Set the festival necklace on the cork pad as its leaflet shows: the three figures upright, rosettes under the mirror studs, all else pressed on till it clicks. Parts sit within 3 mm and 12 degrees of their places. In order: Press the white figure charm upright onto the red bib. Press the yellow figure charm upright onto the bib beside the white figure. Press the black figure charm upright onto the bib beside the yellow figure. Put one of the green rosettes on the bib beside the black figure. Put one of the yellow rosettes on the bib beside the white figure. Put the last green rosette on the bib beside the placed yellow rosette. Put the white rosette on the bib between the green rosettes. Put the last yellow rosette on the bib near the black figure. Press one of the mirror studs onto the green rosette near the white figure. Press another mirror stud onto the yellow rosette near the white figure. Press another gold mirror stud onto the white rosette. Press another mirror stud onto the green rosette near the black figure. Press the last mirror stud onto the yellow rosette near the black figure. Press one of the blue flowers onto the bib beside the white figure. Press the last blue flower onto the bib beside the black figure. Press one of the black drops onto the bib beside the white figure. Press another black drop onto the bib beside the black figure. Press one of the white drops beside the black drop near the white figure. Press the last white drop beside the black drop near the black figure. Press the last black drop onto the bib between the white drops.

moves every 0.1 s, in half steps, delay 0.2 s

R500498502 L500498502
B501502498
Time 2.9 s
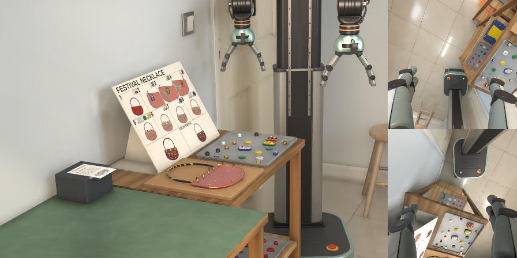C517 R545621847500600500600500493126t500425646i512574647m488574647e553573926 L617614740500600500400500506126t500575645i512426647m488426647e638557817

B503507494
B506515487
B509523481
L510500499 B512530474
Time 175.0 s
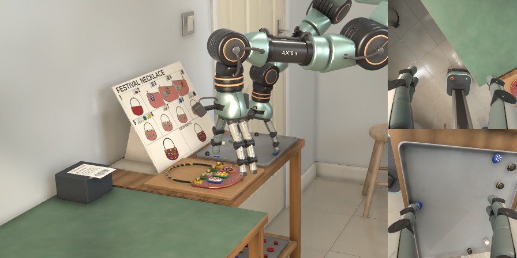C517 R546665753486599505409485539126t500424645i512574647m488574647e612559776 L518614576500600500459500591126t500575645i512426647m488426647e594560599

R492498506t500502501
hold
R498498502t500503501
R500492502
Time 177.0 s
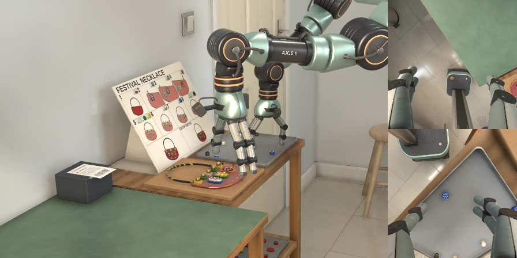C517 R556664750496600498409496458083t500446646i512546646m488545646e614556779 L518614576500600500459500591126t500575645i512426647m488426647e594560599

R518512493502470496500t500509496i500489489m500489489
R510508495502486498500t500509492i500490494m500490494
Rt500509489i500491498m500491498
Rt500512487i500488499m500488499
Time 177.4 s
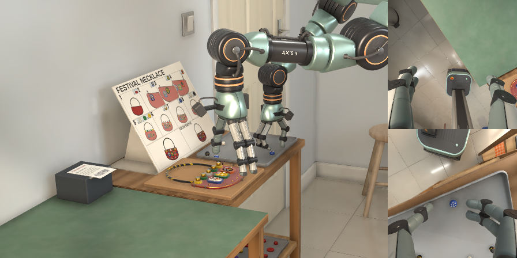C517 R561667748500600500426500433056t500456644i512530632m488530632e617559775 L518614576500600500459500591126t500575645i512426647m488426647e594560599

Rt500511491i500495500m500495500
Rt500508495i500495500m500495500
Rt500506499i500496500m500497500
Rt500505500
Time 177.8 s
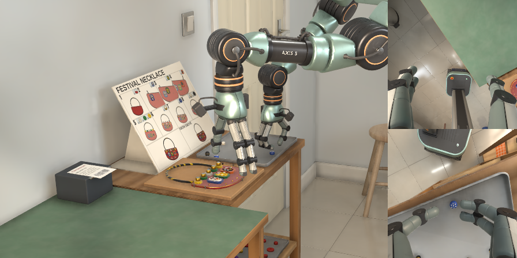C517 R561668748500600500426500433033t500470630i512520631m488520631e617560775 L518614576500600500459500591126t500575645i512426647m488426647e594560599

Rt500508500i500498500
hold
Rt500505500
Rt500500499i500499500
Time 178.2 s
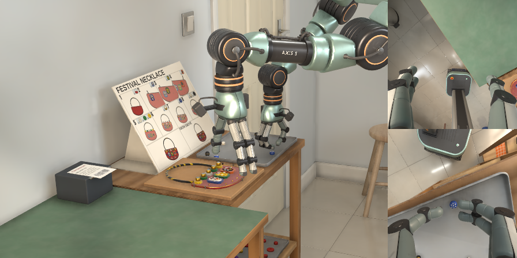C517 R561668748500600500426500433022t500477630i512517631m488517631e617560775 L518614576500600500459500591126t500575645i512426647m488426647e594560599

Rt500500499i500498499m500498499
Ri500499500m500499500
R502502500t500502500i500499500m500498500
R500512504t500501500i500501500m500500501
R498520504t500503500i500501500m500501500
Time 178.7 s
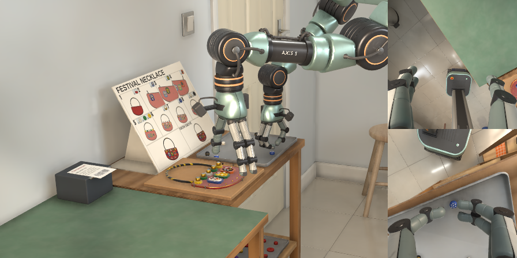C517 R561668748500600500426500433019t500480629i512515630m488516630e617560775 L518614576500600500459500591126t500575645i512426647m488426647e594560599

R500522502m500501500
R502518498t500502501
R504512498
R504506500
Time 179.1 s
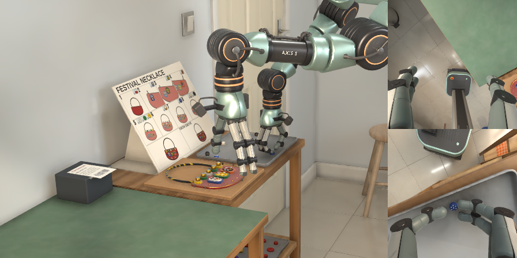C517 R560672748500600500426500433017t500482629i512516630m488516631e617562772 L518614576500600500459500591126t500575645i512426647m488426647e594560599

R502500500
hold
hold
hold
Rt500505500i500495500m500495500
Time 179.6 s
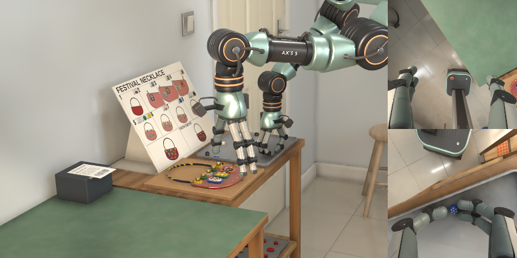C517 R560673748500600500426500433016t500483630i512516630m488516631e617564771 L518614576500600500459500591126t500575645i512426647m488426647e594560599

hold
Rm500495500
Rt500504500i500495500m500495500
Ri500495500m500495500
Rt500499500i500495500m500495500
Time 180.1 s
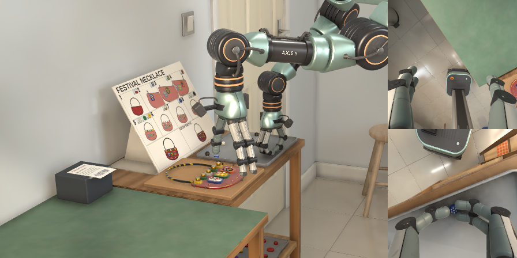C517 R560673748500600500426500433007t500488630i512512631m488511631e617564771 L518614576500600500459500591126t500575645i512426647m488426647e594560599

R502498500i500494499m500494499
R504494500t500499499i500494499m500494499
R502486500t500504498i500499498m500498498
R502478500i500499498
R502478500500498500500
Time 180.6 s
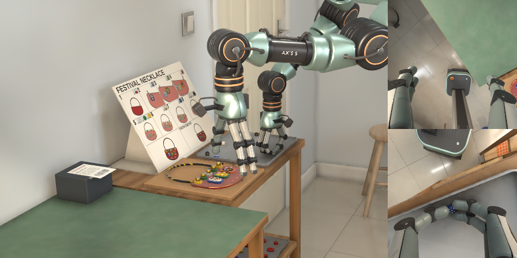C517 R560673748500600500426500433006t500485631i512508632m488508632e617564771 L518614576500600500459500591126t500575645i512426647m488426647e594560599

R504486498
R502494498
hold
R502498500
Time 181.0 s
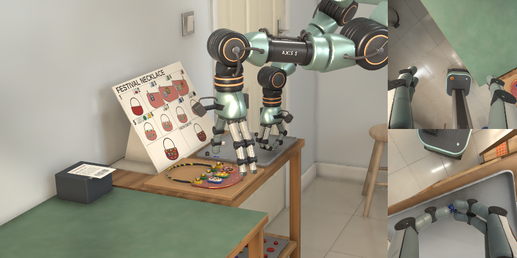C517 R560669748500600500426500432006t500487630i512510631m488509631e617561774 L518614576500600500459500591126t500575645i512426647m488426647e594560599

R502494500
R502484500
R500476494
R491472484
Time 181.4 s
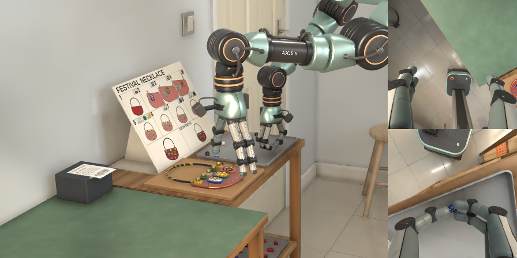C517 R560668748500600500426500432006t500487630i512510631m488509631e617560775 L518614576500600500459500591126t500575645i512426647m488426647e594560599

R476476465502498498500
R459486444504496498500
R446496423504494496500
R437498411504494496500
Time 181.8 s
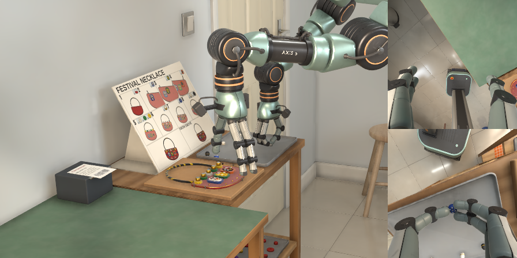C517 R557664744501600501427501432006t500487630i512510631m488509631e615560775 L518614576500600500459500591126t500575645i512426647m488426647e594560599

R433498406504494496500
R431498406504494496500
R433498406504494496500
R431496406506494498500
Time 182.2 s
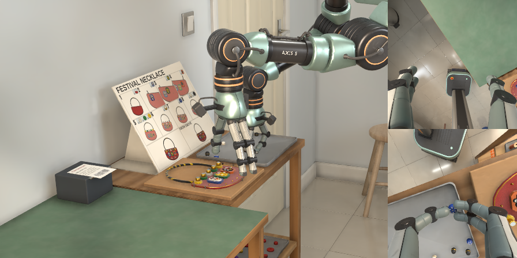C517 R543664726504600503430505429005t500487630i512510631m488509631e610575757 L518614576500600500459500591126t500575645i512426647m488426647e594560599

R431496404506492498500
R431498406506492498500
R431498404504494496500
R433496406504494496500
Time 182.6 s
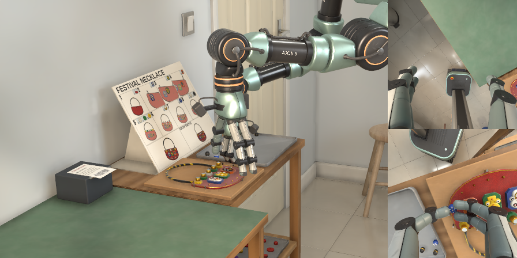C517 R528664706507600507434510426005t500487630i512510631m488509631e598584733 L518614576500600500459500591126t500575645i512426647m488426647e594561599

R435496411504494498500
R437498415504494498500
R450500431504496498500
R470500456502496500500
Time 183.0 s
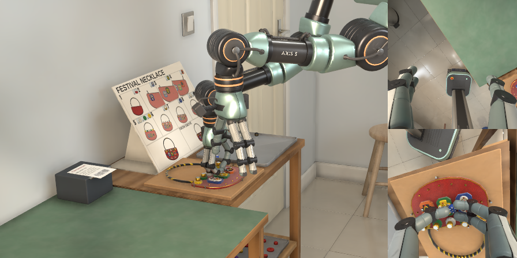C517 R514664687509599510438514423005t500487630i512509631m488509631e582583712 L518614576500600500459500591126t500575645i512426647m488426647e594561599

R485502475
R493504490
R498506496
R500508498
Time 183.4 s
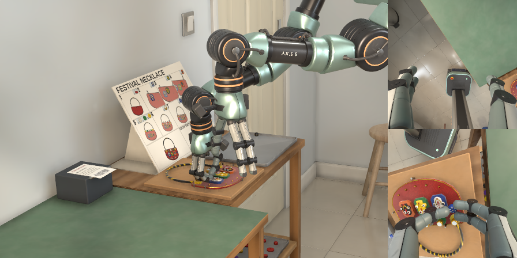C517 R507665678510599512440516422005t500487630i512509631m488510631e570577702 L518614575500600500459500591126t500575645i512426647m488426647e595561599

R502508500
R502508500
R502506500
hold
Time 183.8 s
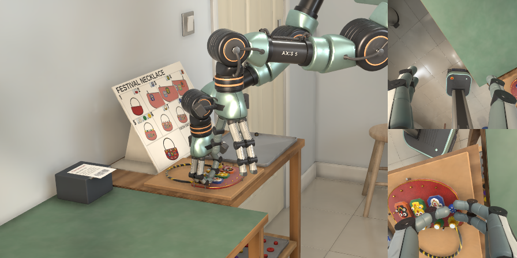C517 R507667678510599512440515422005t500487630i512509631m488510631e568576700 L518614576500600500459500591126t500575645i512426647m488426647e594561599

hold
hold
hold
hold
R502498502
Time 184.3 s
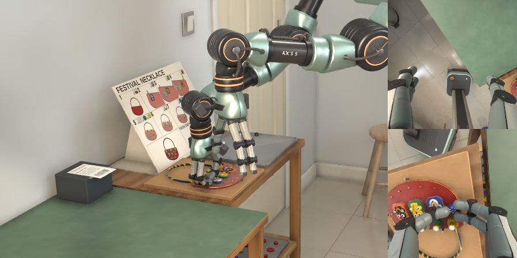C517 R507668678510599512439515422005t500487630i512509631m488510631e568576700 L518614576500600500459500591126t500575645i512426647m488426647e594561599

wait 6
R504498500
R504500500
R506502500
R504504500
hold
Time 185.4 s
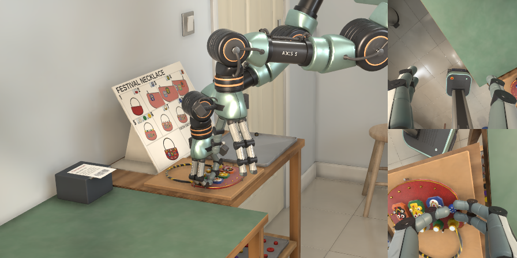C517 R507669678510599512439515422005t500487630i512509631m488510631e568576700 L518614576500600500459500591126t500575645i512426647m488426647e594561599

R502500500
hold
hold
Ri500498499
Rt500502498i500500499m500499499
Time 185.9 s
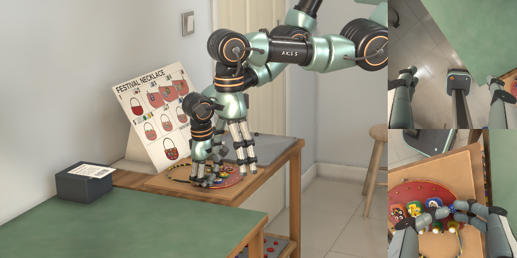C517 R507669678510599512439515422005t500487630i512509631m488509631e567576700 L518614576500600500459500591126t500575645i512426647m488426647e594561599

Rt500499499i500503499m500503499
Rt500497499i500505499m500505499
Ri500506500m500506500
R502496500502500500500i500504501m500504500
hold
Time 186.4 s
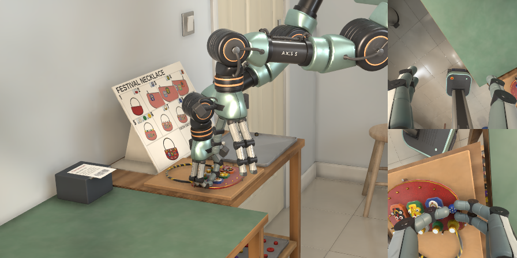C517 R507669678510599512439515422008t500486629i512511630m488511630e567576700 L518614576500600500459500591126t500575645i512426647m488426647e594561599

hold
hold
R504490502
R502484500496500502500
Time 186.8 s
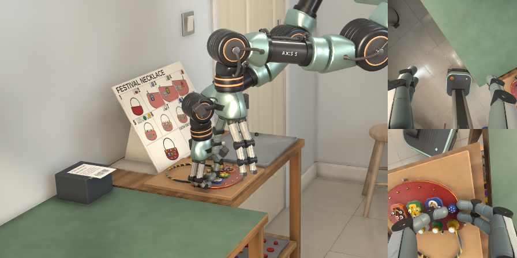C517 R507669678510599512439516422014t500484629i512515631m488515630e567575700 L518614576500600500459500591126t500575645i512426647m488426647e594561599

R496486492483500513500
R491494484471500524500
R495504490477500519500
R498508496
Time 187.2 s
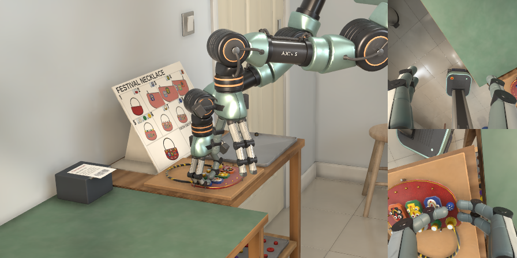C517 R506667676504600505439506421014t500484629i512515631m488515630e571578702 L518614576500600500459500591126t500575645i512426647m488426647e594561599

R500506498
hold
Rt500500501
hold
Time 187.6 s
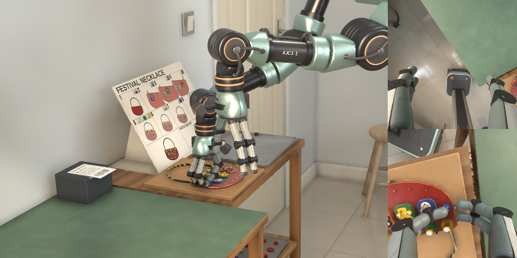C517 R506669675498600497439497421014t500484629i512515631m488515630e575580706 L518614576500600500459500591126t500575645i512426647m488426647e594561599

R502498500t500496501i500504500m500504500
R502488500t500486501i500512500m500512500
R502474500t500476504i500520505m500520505
R502462500t500477511i500525516m500525516
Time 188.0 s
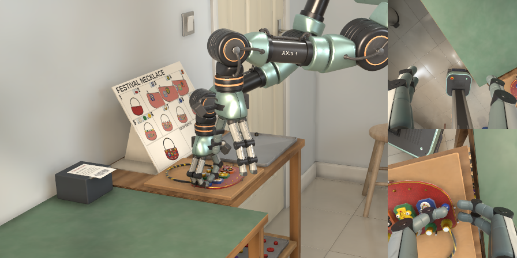C517 R506668675498600497439497421018t500482629i512517631m488517630e575580706 L518614576500600500459500591126t500575645i512426647m488426647e594561599

R504460504500502500500t500477514i500528514m500528515
R505466516498510500500t500478511i500526509m500526509
R506474532498524500500t500475506i500527503m500526503
R507488558498546502500t500477502m500519501
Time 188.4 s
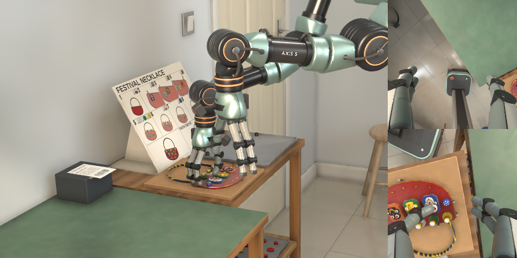C517 R506662676498600497438496422077t500453642i512547645m488547646e578581707 L518614576500600500459500591126t500575645i512426647m488426647e594561599

R508494582498566502500t500484501
R512498602498580502500t500491499i500507499m500508499
R512498612498588504500
R512500615498592506500m500503500
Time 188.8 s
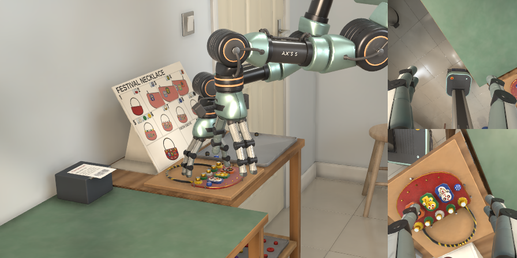C517 R507659689495600497414495450126t500427646i512570647m488570647e582583717 L518614576500600500459500591126t500575645i512426647m488426647e594561599

R512498617500594506500t500499500m500501500
R512498617500594504500
R512498612500592504500
R512498615502596504500
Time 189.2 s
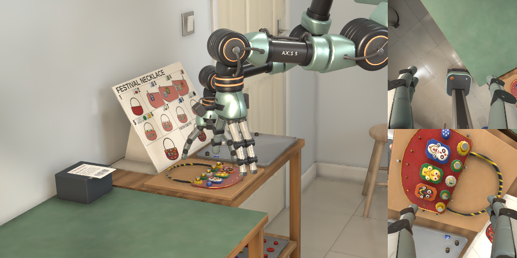C517 R509659713491600501401491512126t500425645i512574646m488574646e587582736 L518614576500600500459500591126t500575645i512426647m488426647e594561599

R512498615502596504500
R512498615504594504500
R512498612504592504500
R512502604504586502500
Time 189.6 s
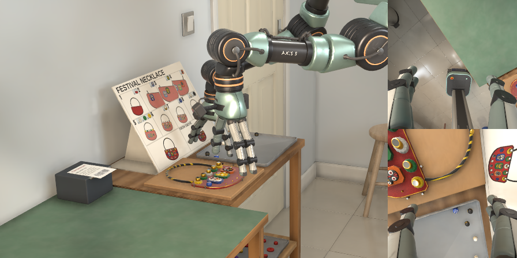C517 R511659737492599508431488572126t500425645i512574646m488574647e588576752 L518614576500600500459500591126t500575645i512426647m488426647e594561599

R509506592504576502500
R508510570504558502500
R504508544502538502500
R503504520502516500500
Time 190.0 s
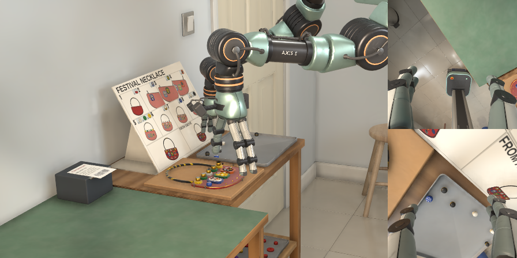C517 R513661758497599515482485597126t500425645i512574646m488574647e586570761 L518614576500600500459500591126t500575645i512426647m488426647e594561599

hold
R504498498500500500500
R504496498
hold
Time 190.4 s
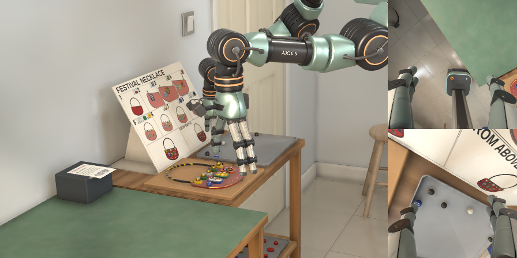C517 R513662762499599516493484599126t500425645i512574646m488574647e585569762 L518614576500600500459500591126t500575645i512426647m488426647e594561599

hold
hold
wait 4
R502498498
hold
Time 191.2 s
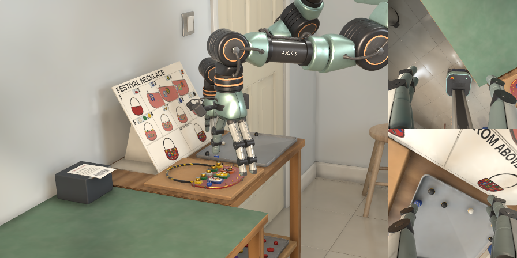C517 R513662762499599515493485599126t500425645i512574646m488574647e585569762 L518614576500600500459500591126t500575645i512426647m488426647e594561599

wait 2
R504506498
R504516496
R504518496
R502510496
R502504498
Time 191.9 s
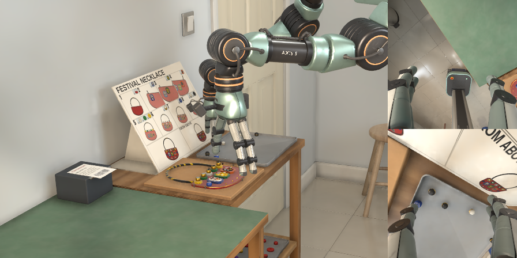C517 R513664761499599515493485599126t500425645i512574646m488574647e584570760 L518614576500600500459500591126t500575645i512426647m488426647e594561599

hold
R508500502
R512498503
R520498503
